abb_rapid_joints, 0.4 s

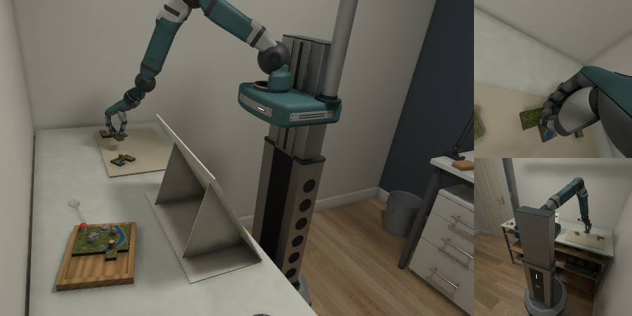R joints 34 52 106 -15 0, 543 -308 83, 0 -1 -100, 83 -56 0, 8, tips 15 33 124, 21 58 126, 4 54 126. Torso joints 784. Base. Camera 758 982 584, -47 -78 -42, -87 48 10
MoveAbsJ [34.1,52.2,105.8,-15.3,-0.4], vmax, fine, tool0;
g_MoveTo 7.9;
Set_thumb [14.6,33.0,124.1];
Set_index [21.1,57.9,125.8];
Set_middle [3.9,53.7,125.5];
Set_torso [783.8];
Set_base [0.0,0.0,0.0];

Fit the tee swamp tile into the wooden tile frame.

MoveAbsJ [21.4,50.5,106.6,-14.6,-0.1], vmax, fine, tool0;
g_MoveTo 0.0;
Set_thumb [16.6,40.0,122.1];
Set_index [21.1,51.9,123.8];
Set_middle [4.0,52.6,125.1];
